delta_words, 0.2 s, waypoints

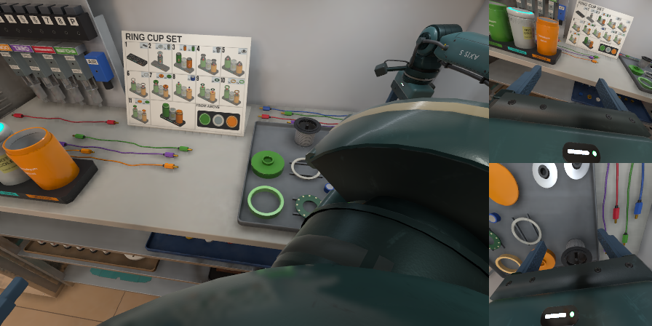R 422 372 533, 0 100 0, 14 0 99, 98. L -386 356 96, 0 18 98, 100 0 0, 105. Base. Head -48 46. Camera 484, 0 72 70, 100 0 0

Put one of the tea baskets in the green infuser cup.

R right 28 down 1 near 3 L right 0 E500500
